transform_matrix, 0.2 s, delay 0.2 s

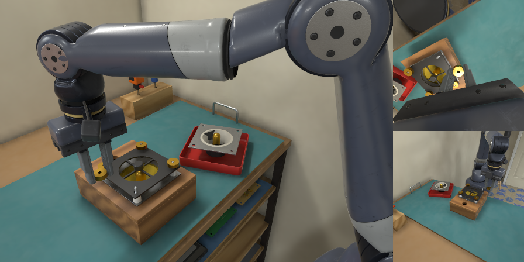R 488 272 165, 0 0 -100, 3 100 0, 24. Camera 67 421 511, 62 -58 -53, -68 -73 0
matrix: -1.000 0.025 -0.002 0.488 0.025 1.000 -0.002 0.272 0.002 -0.002 -1.000 0.165; gripper: 0.024

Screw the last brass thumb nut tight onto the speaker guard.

matrix: -0.952 -0.307 -0.005 0.454 -0.307 0.952 -0.006 0.228 0.007 -0.004 -1.000 0.164; gripper: 0.000
